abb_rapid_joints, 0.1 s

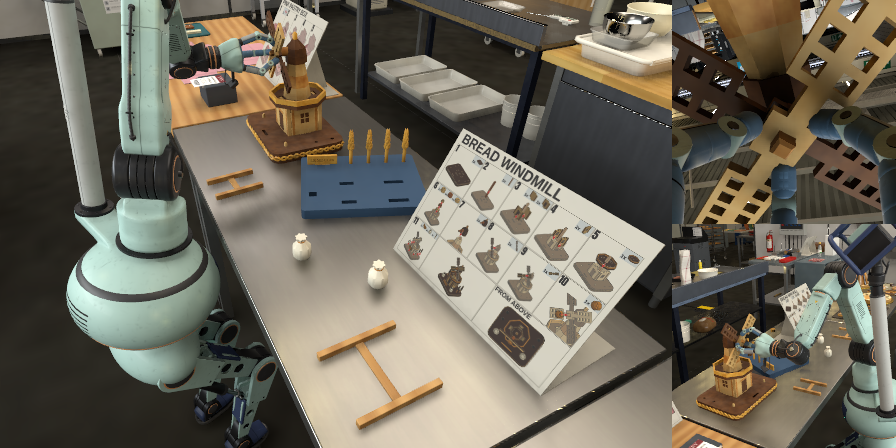R joints -49 10 124 -107 83 94, 464 184 271, 92 -40 -3, 31 65 70, 35, tips 0 -25 146, 23 13 147, -22 13 146. Torso joints 230. Base. Camera -358 -878 690, 56 55 -61, 70 -71 0
MoveAbsJ [-49.1,9.8,124.2,-107.2,82.7,94.3], vmax, fine, tool0;
g_MoveTo 35.4;
Set_thumb [0.0,-24.7,146.1];
Set_index [23.3,13.4,146.8];
Set_middle [-22.2,12.7,146.4];
Set_torso [230.4];
Set_base [0.0,0.0,0.0];

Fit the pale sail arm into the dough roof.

MoveAbsJ [-48.5,9.9,124.0,-107.6,82.2,94.3], vmax, fine, tool0;
g_MoveTo 20.6;
Set_thumb [0.0,-23.0,145.5];
Set_index [17.7,11.8,145.0];
Set_middle [-16.7,10.8,144.7];
Set_base [0.1,0.2,0.0];
